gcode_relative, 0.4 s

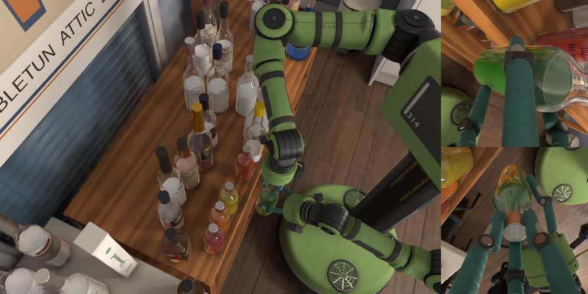R 411 -95 185, 0 0 -100, -86 -51 0, 25. L 406 -86 77, 37 -63 -69, 35 -59 73, 65. Camera 682 211 1071, -17 -46 -87, -94 35 0

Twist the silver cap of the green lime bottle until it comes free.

T1 G91 G1 X0.9 Y0.3 Z0.6 A0.0 B-0.3 C44.9 S0.0
T2 G91 G1 X0.0 Y0.0 Z0.0 A0.0 B0.0 C0.0 S55.8
